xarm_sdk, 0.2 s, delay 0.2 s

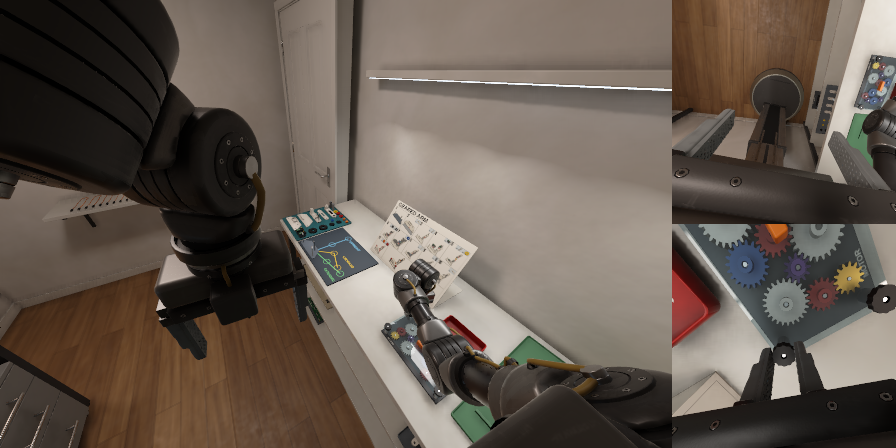R 489 -491 49, 0 0 -100, 23 97 0, 24. L 316 -1 537, 0 0 -100, 0 -100 0, 110. Base. Head -23 34. Camera 132 -34 799, 76 -32 -57, -39 -92 0
right.set_servo_cartesian([489.2, -491.4, 49.3, 179.8, -0.2, 166.7])
right.set_gripper_position(188)
left.set_servo_cartesian([316.4, -1.1, 536.6, 180.0, 0.1, 0.1])
left.set_gripper_position(850)
base.move(0.0, 0.0, 0.0)
head.move(-22.8, 34.4)

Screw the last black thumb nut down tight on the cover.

right.set_servo_cartesian([489.3, -491.6, 50.5, 179.9, 0.1, 166.8])
right.set_gripper_position(304)
left.set_servo_cartesian([316.5, -1.1, 536.6, 180.0, 0.0, 0.2])
